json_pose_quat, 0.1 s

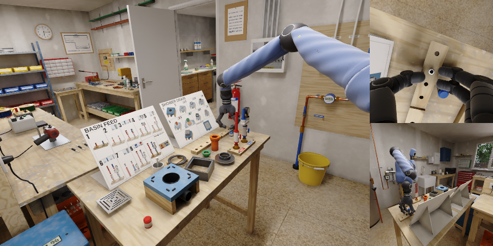R 205 -1117 32, -7 1 -100, -82 56 6, 24, tips 0 -24 158, 15 23 160, -15 22 160. Base. Camera 639 89 560, -10 -93 -35, -99 14 -7
{"arm": {"position": [0.205, -1.117, 0.032], "rotation": [0.028, 0.466, -0.884, -0.020], "gripper": 0.024, "thumb": [0.000, -0.024, 0.158], "index": [0.015, 0.023, 0.160], "middle": [-0.015, 0.022, 0.160]}, "base": [0.000, 0.000, 0.000]}

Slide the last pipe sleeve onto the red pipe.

{"arm": {"position": [0.204, -1.118, 0.022], "rotation": [0.028, 0.463, -0.886, -0.020], "gripper": 0.025}}
